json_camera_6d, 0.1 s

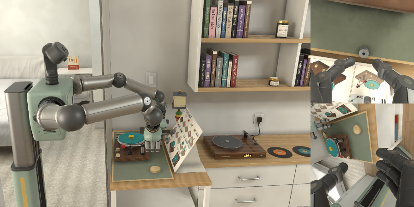R -13 181 1407, -2 55 83, 0 83 -55, 50, tips 0 -35 145, 23 33 147, 0 33 147, -23 33 146. L 36 238 2076, -1 96 27, -18 -27 95, 30, tips 0 27 145, 23 -100 132, 0 -21 147, -23 -102 130. Base. Camera 954, 2 -95 -32
{"right": {"position": [-0.013, 0.181, 1.407], "rotation": [1.000, 0.011, 0.022, 0.003, 0.833, -0.554], "gripper": 0.050, "thumb": [0.000, -0.035, 0.145], "index": [0.023, 0.033, 0.147], "middle": [0.000, 0.033, 0.147], "ring": [-0.023, 0.033, 0.146]}, "left": {"position": [0.036, 0.238, 2.076], "rotation": [-0.983, 0.041, -0.179, -0.184, -0.270, 0.945], "gripper": 0.030, "thumb": [0.000, 0.027, 0.145], "index": [0.023, -0.100, 0.132], "middle": [0.000, -0.021, 0.147], "ring": [-0.023, -0.102, 0.130]}, "base": [0.000, 0.000, 0.000]}

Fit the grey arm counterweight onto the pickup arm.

{"right": {"position": [-0.013, 0.181, 1.408], "rotation": [1.000, 0.011, 0.022, 0.003, 0.833, -0.554], "gripper": 0.050, "thumb": [0.000, -0.035, 0.145], "index": [0.023, 0.033, 0.146], "middle": [0.000, 0.033, 0.147], "ring": [-0.023, 0.033, 0.146]}, "left": {"position": [0.038, 0.256, 2.083], "rotation": [-0.983, 0.040, -0.179, -0.183, -0.270, 0.945], "gripper": 0.030, "thumb": [0.000, 0.024, 0.145], "index": [0.023, -0.102, 0.130], "middle": [0.000, -0.022, 0.147], "ring": [-0.023, -0.103, 0.129]}, "base": [0.000, 0.000, 0.000]}
